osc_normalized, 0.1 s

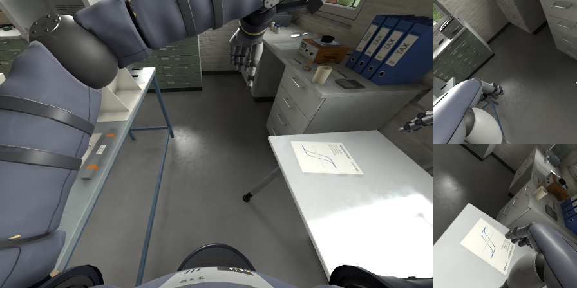R 352 -499 259, 0 0 -100, 100 0 0, 96, tips 15 -12 123, 21 106 124, 4 106 125, -13 107 122, -28 104 102. L 577 -93 324, 0 0 -100, -100 0 0, 96, tips 15 12 123, 21 -106 124, 4 -106 125, -13 -107 122, -28 -104 102. Base. Head 0 49. Camera 128 -1 519, 66 0 -75, 0 -100 0

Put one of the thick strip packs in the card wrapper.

[0.000, 0.000, 0.000, 0.000, 0.000, 0.000, -1.00, 0.000, 0.000, 0.000, 0.000, 0.000, 0.000, 0.000, 0.000, 0.000, 0.000, 0.000, 0.000, 0.000, 0.000, 0.000, 0.000, 0.003, 0.001, 0.000, 0.000, 0.000, -1.00, 0.000, 0.000, 0.000, 0.000, 0.000, 0.000, 0.000, 0.000, 0.000, 0.000, 0.000, 0.000, 0.000, 0.000, 0.000, 0.001, 0.000, 0.045, 0.000, 0.000]
